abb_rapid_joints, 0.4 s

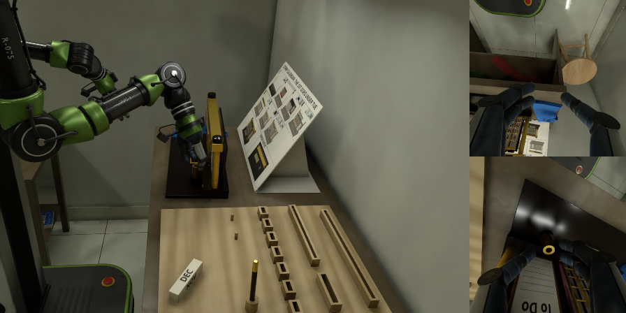R joints -35 -2 108 -38 -97 -86, 450 -40 877, 16 15 -97, -47 88 6, 37, tips 0 -27 146, 12 26 147, -12 26 146. L joints 7 -56 135 -45 -56 -69, 228 295 882, 48 -1 -88, 1 100 -1, 39, tips 0 29 145, 12 -28 146, -12 -28 147. Torso joints 678. Base. Camera 386 -996 1423, 16 86 -48, 99 -14 7
T_ROB_R: MoveAbsJ [-34.9,-1.9,107.5,-38.1,-96.9,-86.0], vmax, fine, tool0;
T_ROB_R: g_MoveTo 36.6;
T_ROB_R: Set_thumb [0.0,-27.4,145.7];
T_ROB_R: Set_index [11.5,26.2,146.7];
T_ROB_R: Set_middle [-11.5,26.4,146.3];
T_ROB_L: MoveAbsJ [6.8,-55.8,135.5,-45.0,-56.3,-68.6], vmax, fine, tool0;
T_ROB_L: g_MoveTo 39.3;
T_ROB_L: Set_thumb [0.0,28.9,145.0];
T_ROB_L: Set_index [11.5,-27.5,146.4];
T_ROB_L: Set_middle [-11.5,-27.6,146.7];
Set_torso [677.6];
Set_base [0.0,0.0,0.0];

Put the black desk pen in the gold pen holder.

T_ROB_R: MoveAbsJ [-34.7,-0.9,113.6,-38.7,-102.6,-90.6], vmax, fine, tool0;
T_ROB_R: g_MoveTo 37.1;
T_ROB_R: Set_thumb [0.0,-27.3,145.8];
T_ROB_R: Set_index [11.5,26.7,146.5];
T_ROB_R: Set_middle [-11.5,26.5,147.1];
T_ROB_L: MoveAbsJ [6.8,-55.7,135.5,-45.1,-56.3,-68.5], vmax, fine, tool0;
T_ROB_L: g_MoveTo 39.4;
T_ROB_L: Set_thumb [0.0,28.3,144.9];
T_ROB_L: Set_index [11.5,-27.8,146.4];
T_ROB_L: Set_middle [-11.5,-27.5,146.1];
Set_base [0.0,0.1,0.0];
